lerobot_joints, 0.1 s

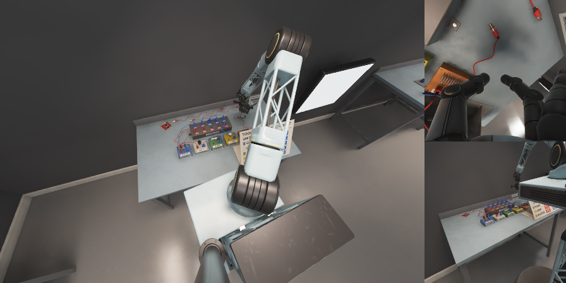R joints 41 57 15 99 113 -28 -96, 665 -424 985, 7 -31 -95, 53 -79 30, 23, tips 0 -24 176, 30 125 157, 0 22 178, -30 125 157. Torso joints 753. Camera 3 176 1890, 49 -21 -85, -39 -92 0
{"j1.pos": 41.3, "j2.pos": 56.6, "j3.pos": 15.4, "j4.pos": 98.5, "j5.pos": 112.7, "j6.pos": -27.7, "j7.pos": -95.7, "grip.pos": 15, "thumb_x.pos": 0.0, "thumb_y.pos": -23.9, "thumb_z.pos": 175.8, "index_x.pos": 30.3, "index_y.pos": 124.7, "index_z.pos": 157.0, "middle_x.pos": 0.0, "middle_y.pos": 21.9, "middle_z.pos": 178.0, "ring_x.pos": -30.3, "ring_y.pos": 124.8, "ring_z.pos": 156.9, "t1.pos": 753.3}

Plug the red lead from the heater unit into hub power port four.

{"j1.pos": 41.2, "j2.pos": 56.7, "j3.pos": 12.0, "j4.pos": 98.8, "j5.pos": 106.3, "j6.pos": -16.7, "j7.pos": -91.2, "grip.pos": 15, "thumb_x.pos": 0.0, "thumb_y.pos": -24.4, "thumb_z.pos": 175.8, "index_x.pos": 30.3, "index_y.pos": 124.1, "index_z.pos": 156.9, "middle_x.pos": 0.0, "middle_y.pos": 22.3, "middle_z.pos": 178.3, "ring_x.pos": -30.3, "ring_y.pos": 124.4, "ring_z.pos": 157.0, "t1.pos": 754.9}
